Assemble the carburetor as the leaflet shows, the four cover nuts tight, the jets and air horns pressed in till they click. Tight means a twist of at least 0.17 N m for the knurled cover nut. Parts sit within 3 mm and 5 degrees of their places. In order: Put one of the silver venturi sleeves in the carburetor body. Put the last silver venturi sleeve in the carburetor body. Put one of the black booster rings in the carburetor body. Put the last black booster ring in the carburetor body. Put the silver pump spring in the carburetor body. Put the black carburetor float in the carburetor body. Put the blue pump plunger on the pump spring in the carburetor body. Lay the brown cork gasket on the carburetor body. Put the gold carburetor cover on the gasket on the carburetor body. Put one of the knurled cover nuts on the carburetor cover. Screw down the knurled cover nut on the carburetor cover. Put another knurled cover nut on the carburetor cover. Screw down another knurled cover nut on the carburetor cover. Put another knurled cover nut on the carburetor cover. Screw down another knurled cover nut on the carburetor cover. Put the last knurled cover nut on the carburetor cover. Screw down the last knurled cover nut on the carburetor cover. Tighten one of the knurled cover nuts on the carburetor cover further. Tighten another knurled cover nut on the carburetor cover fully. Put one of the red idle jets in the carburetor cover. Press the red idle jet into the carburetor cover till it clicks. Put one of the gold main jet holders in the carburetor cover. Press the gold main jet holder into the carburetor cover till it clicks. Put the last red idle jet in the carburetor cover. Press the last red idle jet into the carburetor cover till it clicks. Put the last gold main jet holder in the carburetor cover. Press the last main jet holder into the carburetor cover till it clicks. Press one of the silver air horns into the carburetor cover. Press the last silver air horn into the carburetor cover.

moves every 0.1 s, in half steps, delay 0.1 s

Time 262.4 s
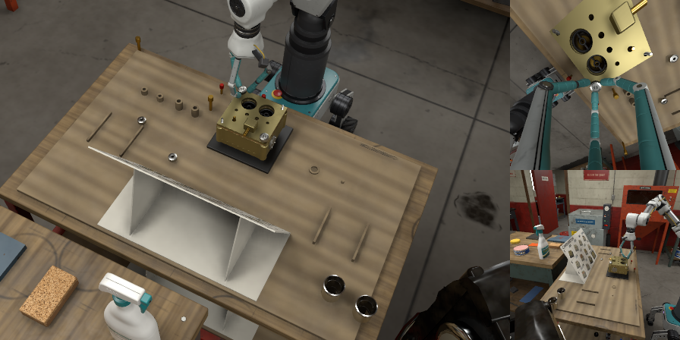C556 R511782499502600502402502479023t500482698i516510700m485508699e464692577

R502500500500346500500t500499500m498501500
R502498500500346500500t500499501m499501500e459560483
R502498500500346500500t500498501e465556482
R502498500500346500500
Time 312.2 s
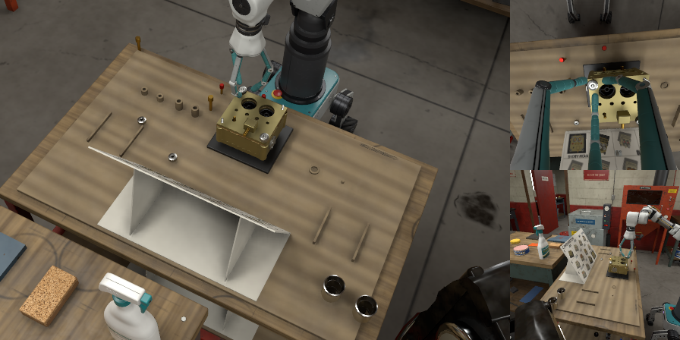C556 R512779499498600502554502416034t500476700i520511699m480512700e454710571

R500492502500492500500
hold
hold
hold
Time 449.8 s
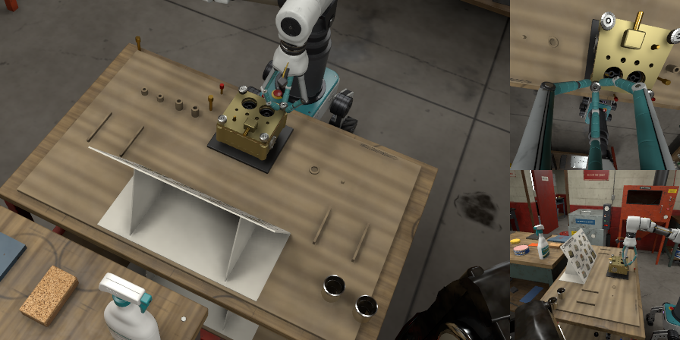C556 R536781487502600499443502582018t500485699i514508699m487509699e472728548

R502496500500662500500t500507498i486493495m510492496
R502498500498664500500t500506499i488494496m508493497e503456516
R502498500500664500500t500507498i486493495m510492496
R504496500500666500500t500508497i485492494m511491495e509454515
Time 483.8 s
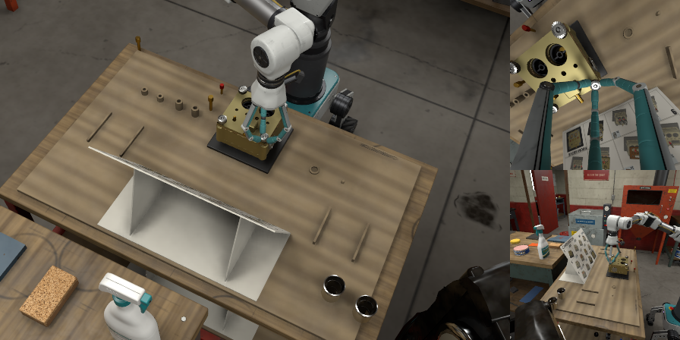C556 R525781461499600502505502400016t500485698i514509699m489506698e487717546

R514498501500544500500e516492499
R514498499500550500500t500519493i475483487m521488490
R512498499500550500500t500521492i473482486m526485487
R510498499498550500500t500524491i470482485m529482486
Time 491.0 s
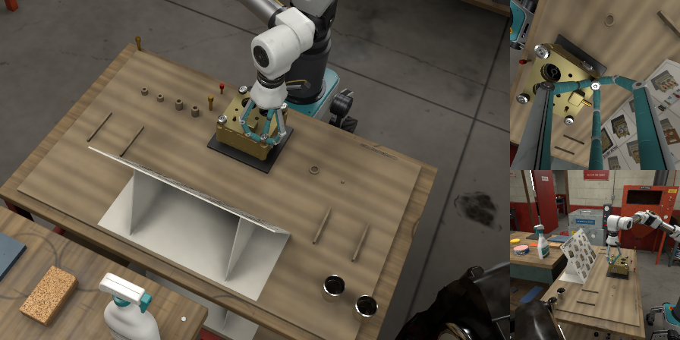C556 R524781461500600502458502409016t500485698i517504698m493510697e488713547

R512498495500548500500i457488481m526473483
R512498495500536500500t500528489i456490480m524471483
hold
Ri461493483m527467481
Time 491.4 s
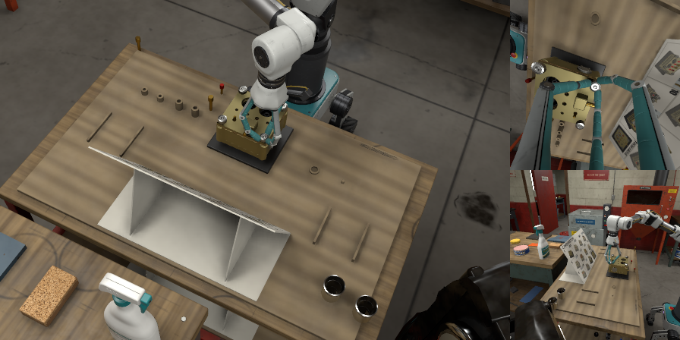C556 R525781461501600503438502421015t500486698i513502697m491512698e490713547

R504496500498504500500i463495484m527465481
hold
Ri462496483m526463480
Ri461497483m526462480
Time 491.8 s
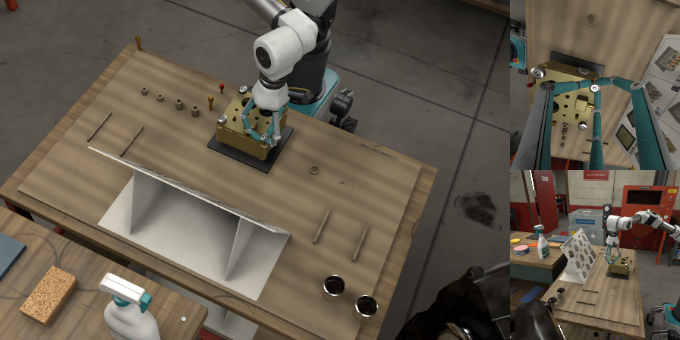C556 R525781460501600502436502423015t500486698i513502697m491512698e490713547

R504498498500502500500
R506498496500516500500i461499483m525461479
R502498502500500500500i463495483m525461479
Ri468490484
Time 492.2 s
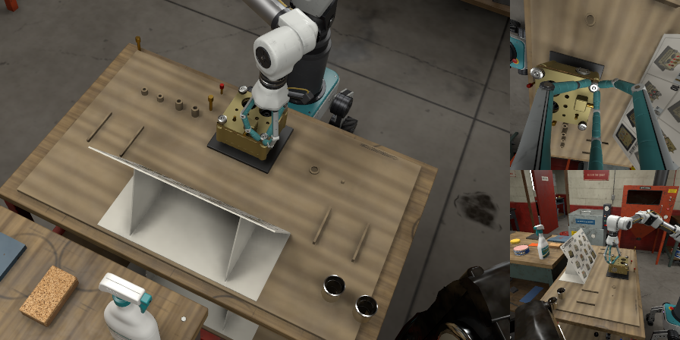C556 R525781460500600502434502425016t500484698i496513694m490509698e490713547

Rt500529488i493479493m538486482
Rt500527489i500484499m531502490
hold
Rt500525490m530502491
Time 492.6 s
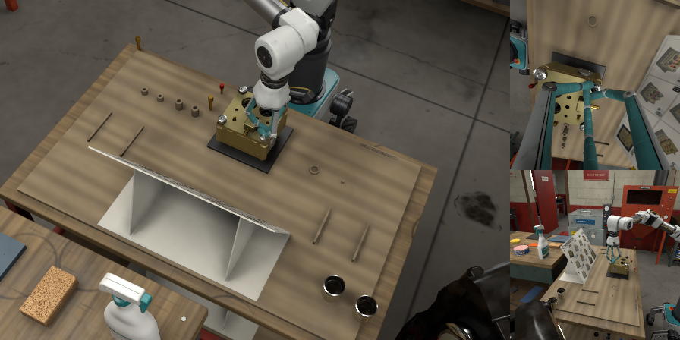C556 R526781461501600503436502423016t500492697i482500687m494484691e490713547

R498492496t500496503i526510512m492514508
R498484498
R498476500i525509510
R502474500498500500500t500501500i523507509m498507502
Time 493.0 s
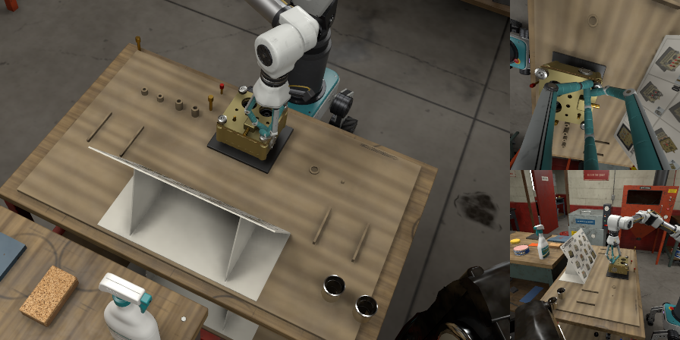C556 R525779461501600502436502423009t500487700i495504694m487494698e490712547

R504474500t500496500i526507507m497509501
R504474502t500490499i521507502m495514500
R502478502t500488500i510505499m492513500
Rt500492500i501502498m494507500
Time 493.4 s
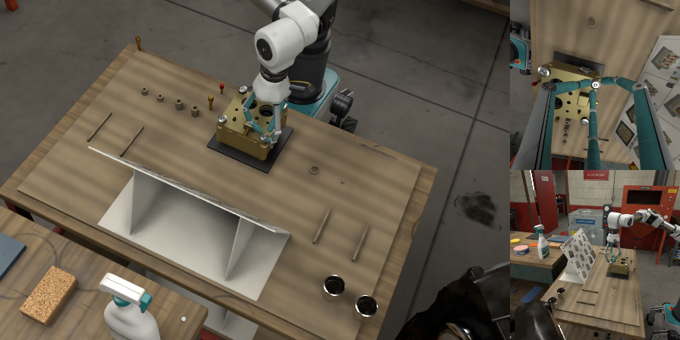C556 R526776461501600501436502424031t500480699i523512701m483509699e490711548

hold
hold
hold
R497484518500490500500
R489472539500480500500e467478522
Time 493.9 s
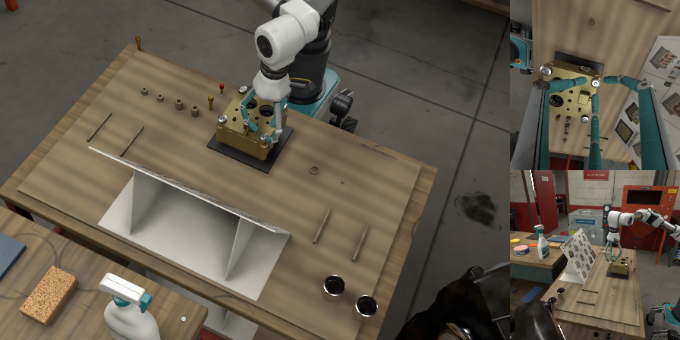C556 R525775461501600501436502423038t500474700i523513699m478513700e490710548

R475468570500474500500e435466542
R464472597500470500500e410462560
R456482617502470500500e391468577
R452490629502470500500e387474584
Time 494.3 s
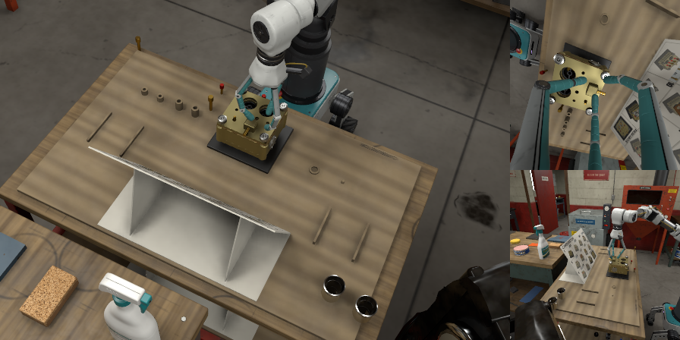C556 R522771472500600501447501415038t500474700i523513699m478513700e477704557

R452500627502470500500e393484583
R458510619502470500500
R464520599502470500500
R473528576502472500500
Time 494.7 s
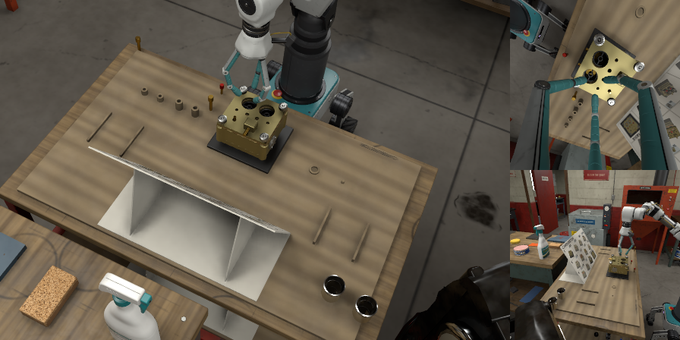C556 R514771491500600501462501408038t500474700i523513699m478513700e461701571

R483534549502476500500
R492532527502482500500
R499524512
hold
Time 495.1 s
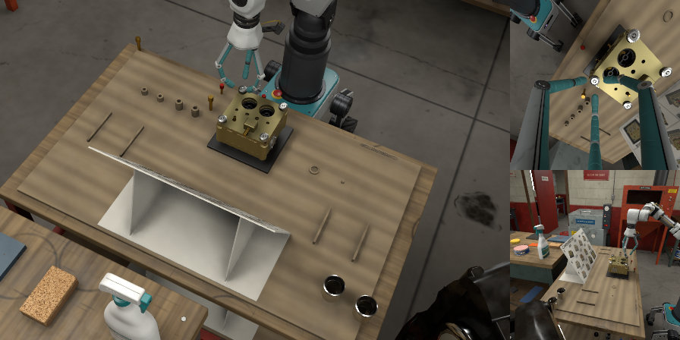C556 R511776499500600501474501403038t500474700i523513699m478513700e455704574

hold
hold
hold
hold
hold
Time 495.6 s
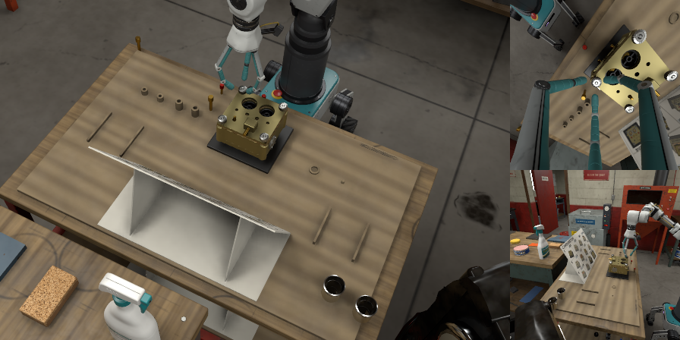C556 R511777499500600502475502403038t500474700i523513699m478513700e455705574

R502506498t500501500i499499500
R502514496
R502518496i499500500
R502516496
R504512498
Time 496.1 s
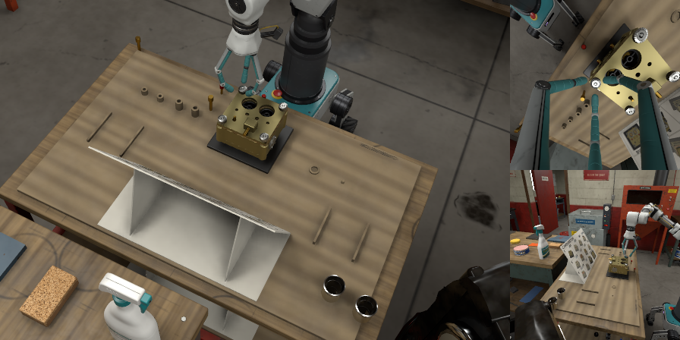C556 R510780499500600502475502403037t500475700i522513699m478513700e455706573

R504508500
hold
hold
hold
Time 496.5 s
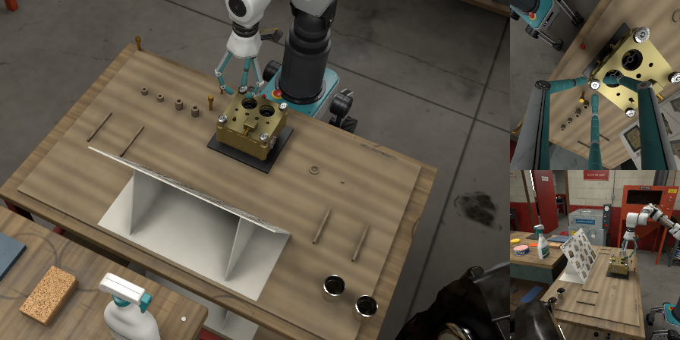C556 R511781499500600502475502403037t500475700i522513699m478513700e454706573

Rt500506500i496497500m505497500
Rt500512500i491494500m510494500
Rt500511500i490494500m511494500
R502498500t500501500i496498500m505497500
Rt500507497i493496497m505497497
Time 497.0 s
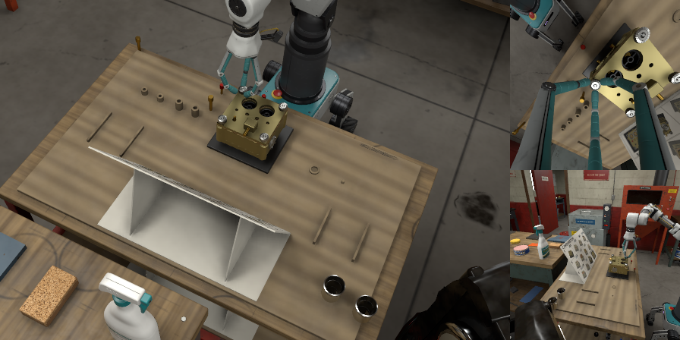C556 R511781499500600502475502403019t500483701i515509700m488507700e454706573

Rt500519493i480488491m518490492
Rt500529488i468481484m529484485
Rt500533486i462478480m533481482
Ri462477479m533481482
Ri461476479
hold
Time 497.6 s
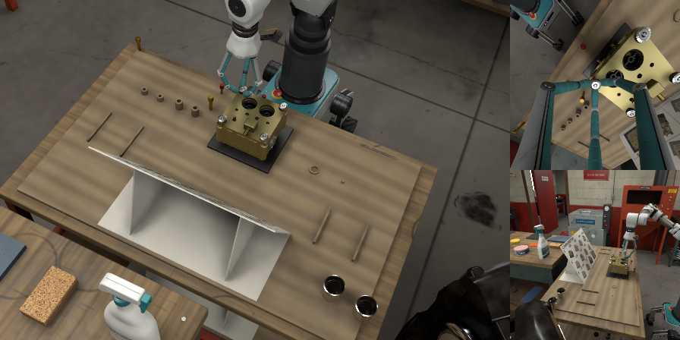C556 R510782499500600502475502403015t500485699i514509699m492505698e454707573

hold
hold
Ri462475478m532482482
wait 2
R506496498500516500500e508490499
R510496497500532500500
R512496495500544500500
R514496495500548500500
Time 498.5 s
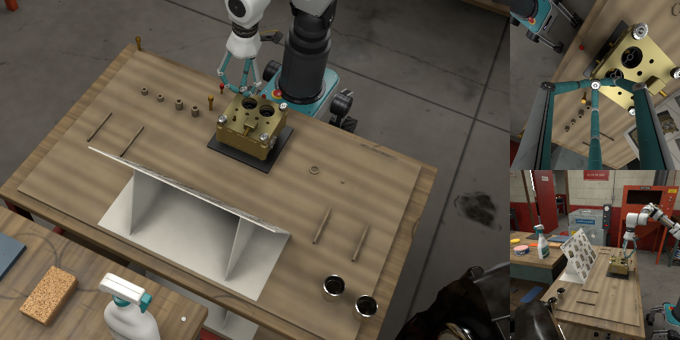C556 R510782499500600503463503407015t500485699i515508699m492505698e456705573

R514496493500550500500
R512496493498552500500
R512496493498552500500
R512496493498550500500
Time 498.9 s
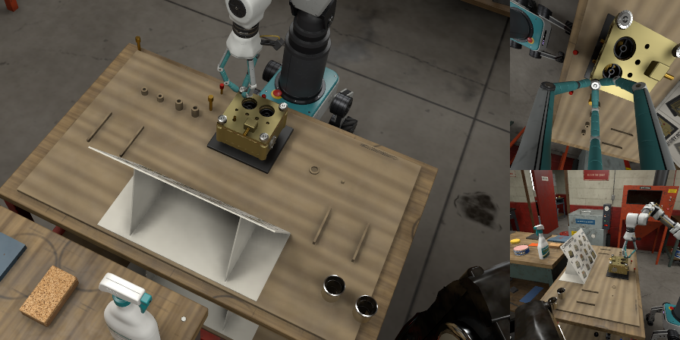C556 R510782499501600503440503420015t500485699i515507699m492506698e457702573

R511496491498538500500
Re506492502
Ri462479480m533478482
Ri461480480m532477482
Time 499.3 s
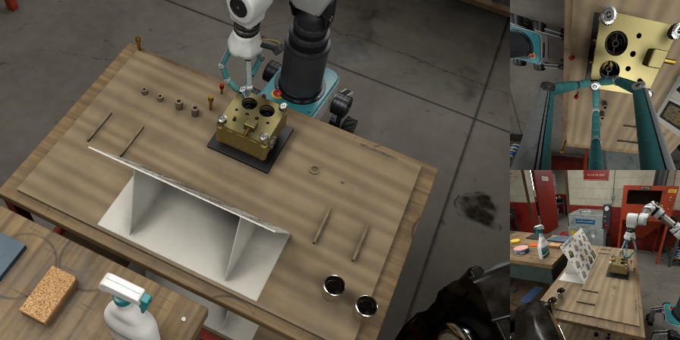C556 R511782499501600503428502431015t500485699i515506698m492508698e459701573

hold
Ri461481479m532475481
R508496493t500525491i470485486m524481487
R506496498t500508498i490495497m509493497
R502496504t500499500i501500500m500501500
Rt500499500i501500500m500501500
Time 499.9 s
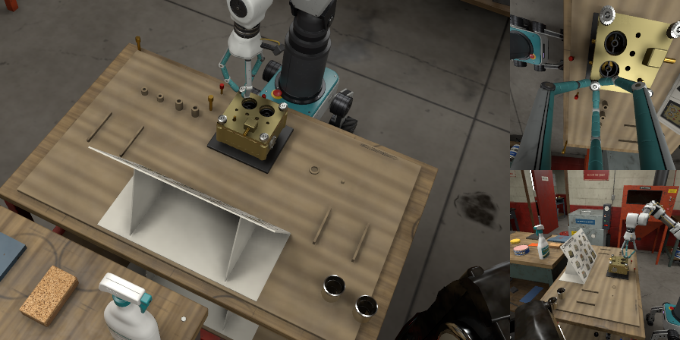C556 R511781499501600502428502431017t500484699i515506699m490508699e459700574

R502496504t500499500i502501500m499501500
R502492504t500498500m499500500
R502488504t500494500i504503500m494502500
R502480502t500492500i506505500m488504500
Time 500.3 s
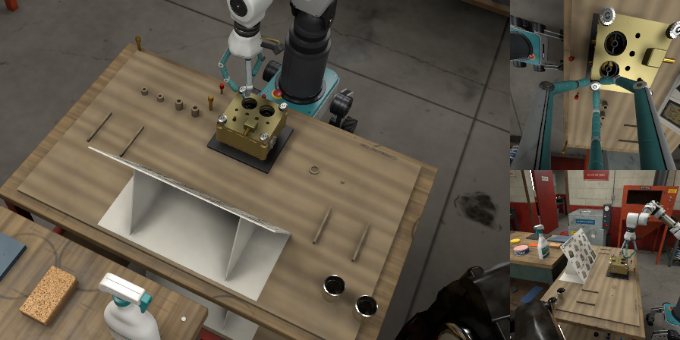C556 R511781499501600502428502431023t500481699i517507699m488510699e458700575

R502476502m490503500
R502480500
Ri501501500
hold
